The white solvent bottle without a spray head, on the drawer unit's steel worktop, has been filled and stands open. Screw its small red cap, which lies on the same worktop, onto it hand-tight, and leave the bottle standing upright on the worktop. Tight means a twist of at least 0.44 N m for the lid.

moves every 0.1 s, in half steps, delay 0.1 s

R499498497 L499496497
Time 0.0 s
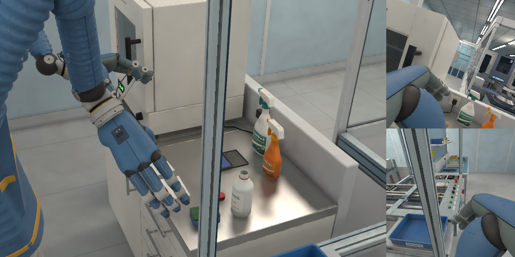C531 R492694514551584519532503405154t526483696i537667699m507668700r478668694e436548480 L451702662578553467448524418154t526517696i537333699m507332700r478331694e321605708

R499494497 L497492496
R499484497e507490504 L497482496e506488501
R497470496e507474504 L497468496e506472501
R497454496e507460504 L499452497e509456500
R497442496e501452498 L499442497e504444497
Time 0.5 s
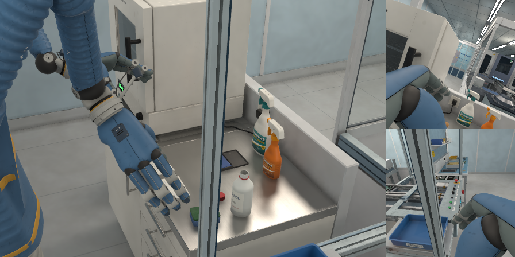C531 R492691514551584519532503405154t526483696i537667699m507668700r478668694e436544479 L451699662578553467448524418154t526517696i537333699m507332700r478331694e321601707

R500436496e498448495 L499436497e502440496
R500440496e501450498 L497440496e504444497
R497448496e506454505 L497444496e507448499
R499452497e507456508 L499450497e509452500
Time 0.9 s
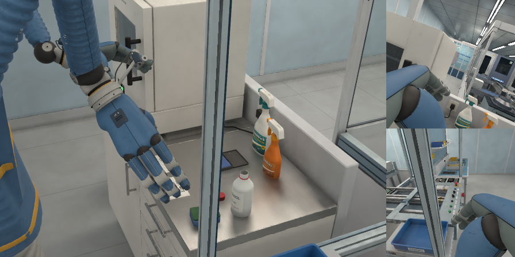C531 R492680513551584519532503405154t526483696i537667699m507668700r478668694e435534478 L451688662578553466448524418154t526517696i537333699m507332700r478331694e320590707

R499450497e505456507 L499448497e506454501
R499450497e506456505 L499448497e506454501
R497450496e506456505 L497448496e506454501
R497450496e506456505 L497448496e506452501
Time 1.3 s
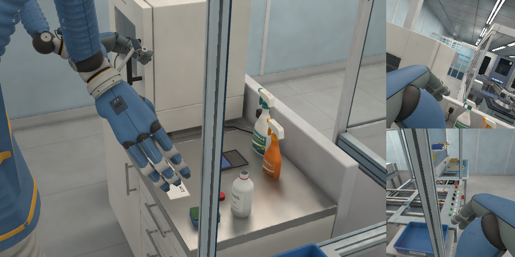C531 R492671514551584519532503405154t526483696i537667699m507668700r478668694e435525478 L451680662578553467448524418154t526517696i537333699m507332700r478331694e320582707

R498450495e506456505 L497448496e506454501
R499450497e508456506 L499448497e506454501
R499450497e508456506 L499450497e508454502
R499456497e511458513 L499456497e512458504
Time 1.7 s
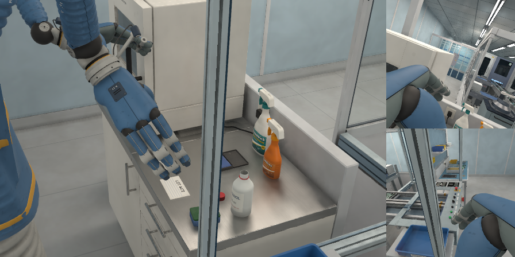C531 R492663514551584519532503405154t526483696i537667699m507668700r478668694e435516478 L451671662578553467448524418154t526517696i537333699m507332700r478331694e320573707

R499468497e516468517 L497466496e513468505
hold
hold
R498498495
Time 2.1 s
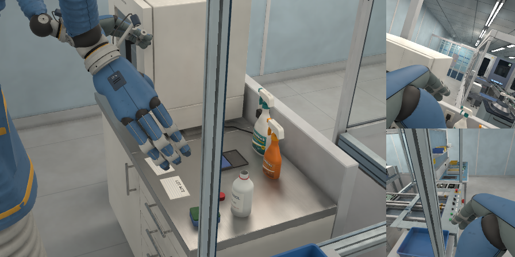C531 R492658514551584519532503405154t526483696i537667699m507668700r478668694e437512480 L451666662578553467448524418154t526517696i537333699m507332700r478331694e322569707

hold
hold
hold
hold
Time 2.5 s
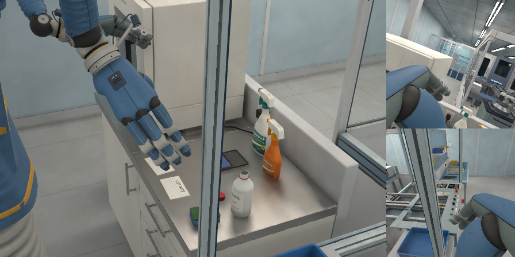C531 R492658514551584519532503405154t526483696i537667699m507668700r478668694e436512480 L451666662578553466448524418154t526517696i537333699m507332700r478331694e321569707

Ri501500500r500496501
Ri502500500m501500500r500461500
Ri504500500m503500500r501414473
Rm504500500r503410433
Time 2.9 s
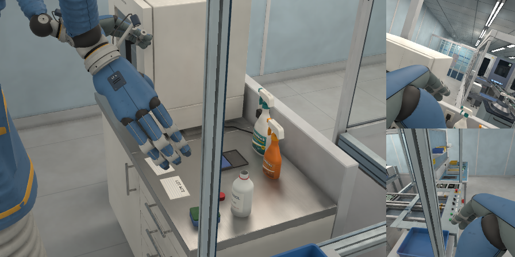C531 R492658514551584519532503405154t526483696i539667699m508668700r478641695e436512480 L451666662578553466448524418154t526517696i537333699m507332700r478331694e321569707

Rr504444424
Rr503483449
hold
Rr500500491
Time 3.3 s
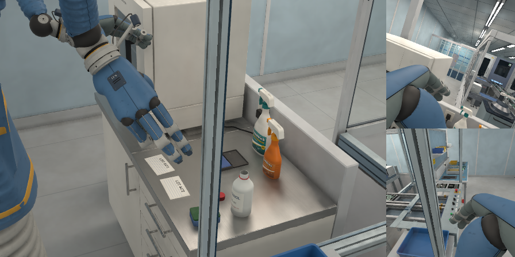C531 R492658514551584519532503405154t526482696i541667699m511668700r482564614e436512480 L451666662578553466448524418154t526517696i537333699m507332700r478331694e321569707

R498496499500498500500t500505501i501491501m500495500r500501494 L500498496t500496501i500505501m500505500r500505500
R492490511495494502500t500512502i501484501m500488500 L506504492498500499500t500489502i500512501m500512500r500512500
R483482527487488504500t500515502m500488500 L513512489495502497500i500513501m500512500r500512500
R479476545480478508500t500511501i500489500m500488500 L522522484492502498500t500487500i500511500m500512500r500512500
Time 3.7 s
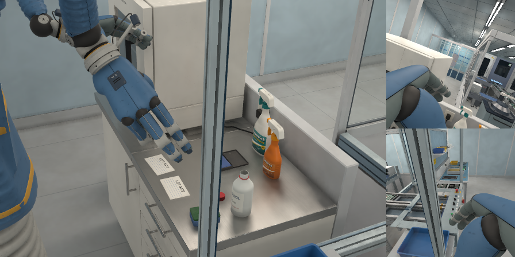C531 R491657515550585519534501406141t526490698i542653700m511659700r482565607e435511481 L452667662578553466448523418142t527509698i537343700m507341700r478340694e323570708

R477474558476472512500i500488500m500488500 L527530483488504496500t500490500i500511500m500512500r500512500
R479480561475468514500i500488500m500488500 L531534480488504496500t500490500i500511500m500512500r500512500
R483486559475466514500t500503498i500488500m500488500 L533534476487504495500t500489500i500510500m500511500r500511500
R487494554478464516500t500509499i500488500m500488500 L533534476487504495500t500492500i500502500m500501500r500505500
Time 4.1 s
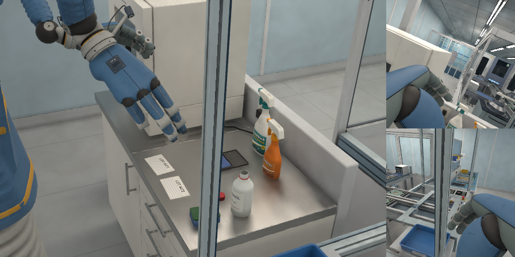C531 R487653525541590512549489413117t527499698i542639700m511644700r482565607e431510487 L457673659578549461447519417114t527496698i537357700m507356699r478356694e331577710

R492498550481462515500t500510500i500488500m500488500 L531534476487504495500t500499500i500502500m500503500r500503500
R494504546483462516500t500511500i500488500m500488500 L531534476488506496500t500499500
R496508546485460515500t500512500i500488500m500488500 L532534478488506498500t500489500i500508500m500506500
R498512546485460515500t500511500i500488500m500488500 L532534478488506498500t500498500i500501500m500501500
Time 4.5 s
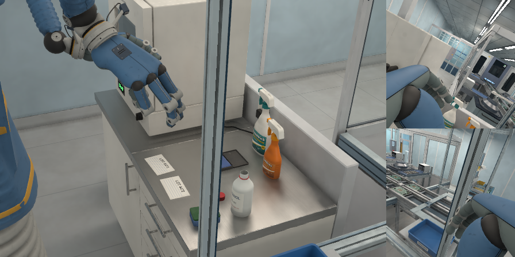C531 R485654535530595507568484429089t527511698i542623700m511628700r482565607e433511488 L464679655578543455445514418104t527491698i537361700m507360700r478360694e340585711

R503516547487460516500t500511500i500495500m500488500 L531534480486504497500t500493500i500504500m500503500
R505520546490460515500t500511500i500495500m500495500 L531534480487504495500t499504500i500497500m500499500
R506524544493460514500t500511500m500495500 L533536481487504495500
R508526540493460514500t500511500i500498500m500497500 L533536479488504496500
